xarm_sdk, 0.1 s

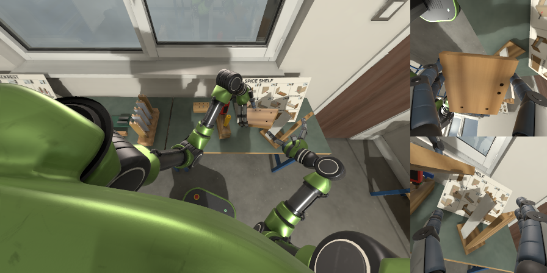R 549 -188 286, 92 32 -22, 39 -74 55, 126, tips 0 -75 145, 12 74 147, -12 74 147. L 561 -13 278, -15 -52 -84, 98 -16 -8, 113, tips 0 64 146, 12 -66 147, -12 -66 147. Base. Camera 92 25 831, 43 19 -88, 40 -92 0
right.set_servo_cartesian([548.7, -187.8, 285.6, 111.9, -54.0, 91.4])
right.set_gripper_position(850)
right.move_thumb(0.0, -75.3, 145.3)
right.move_index(11.5, 73.8, 146.8)
right.move_middle(-11.5, 73.9, 146.7)
left.set_servo_cartesian([560.6, -13.4, 278.3, -174.9, 32.5, 83.3])
left.set_gripper_position(761)
left.move_thumb(0.0, 63.9, 145.8)
left.move_index(11.5, -66.3, 146.8)
left.move_middle(-11.5, -66.1, 146.8)
base.move(0.0, 0.0, 0.0)

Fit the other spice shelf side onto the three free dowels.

right.set_servo_cartesian([525.4, -149.4, 330.5, 83.3, -72.6, 134.5])
right.move_index(11.5, 73.1, 146.6)
right.move_middle(-11.5, 73.8, 146.8)
left.set_servo_cartesian([548.5, -4.3, 359.6, -175.0, 49.7, 71.1])
left.set_gripper_position(664)
left.move_thumb(0.0, 17.1, 144.7)
left.move_index(11.5, -26.2, 148.8)
left.move_middle(-11.5, -24.9, 147.8)
base.move(0.0, 0.1, 0.0)
